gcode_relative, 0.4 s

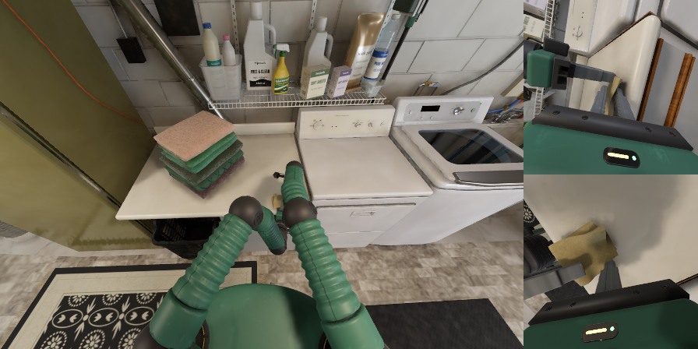R 660 -119 16, 9 0 -100, 99 -11 9, 0. L 603 -91 27, 93 -13 -34, -34 -2 -94, 18. Base. Head 4 49. Camera 113 -23 838, 65 6 -76, 7 -100 -2

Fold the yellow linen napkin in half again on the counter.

T1 G91 G1 X0.0 Y0.0 Z0.0 A0.0 B0.0 C0.0 S0.1
T2 G91 G1 X-18.0 Y-5.2 Z-0.3 A1.9 B0.2 C4.9 S18.2
